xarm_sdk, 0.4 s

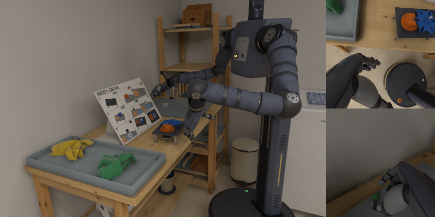R 507 -585 932, 71 8 -70, 11 -99 0, 19, tips 15 23 124, 15 71 125, 6 43 74, -10 40 66, -21 39 60. L 425 264 999, -68 -35 -64, -73 27 63, 96, tips 15 12 123, 21 -106 124, 4 -106 125, -13 -107 122, -28 -104 102. Base. Camera 749 1161 1375, -17 -94 -30, -98 19 -5
right.set_servo_cartesian([506.7, -585.4, 932.4, -179.7, -45.4, 6.3])
right.set_gripper_position(170)
right.move_thumb(14.8, 23.1, 124.2)
right.move_index(15.3, 71.2, 125.3)
right.move_middle(6.1, 43.4, 74.0)
right.move_ring(-9.6, 40.0, 65.7)
right.move_little(-21.0, 39.4, 59.6)
left.set_servo_cartesian([424.6, 264.2, 998.9, 135.7, -26.0, -87.3])
left.set_gripper_position(850)
left.move_thumb(15.0, 12.0, 123.1)
left.move_index(21.1, -105.7, 124.2)
left.move_middle(4.0, -106.2, 125.3)
left.move_ring(-12.6, -106.9, 121.5)
left.move_little(-28.1, -104.4, 102.2)
base.move(0.0, 0.0, 0.0)

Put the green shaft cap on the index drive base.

right.set_servo_cartesian([507.1, -592.1, 915.6, -179.7, -45.3, 4.8])
right.set_gripper_position(173)
right.move_thumb(14.9, 23.0, 124.2)
right.move_index(15.2, 70.2, 125.2)
right.move_middle(6.0, 43.5, 74.3)
right.move_ring(-9.6, 39.9, 65.6)
right.move_little(-20.7, 39.4, 59.7)
left.set_servo_cartesian([424.4, 264.4, 998.8, 135.6, -26.0, -87.3])
base.move(0.3, 0.0, 0.0)
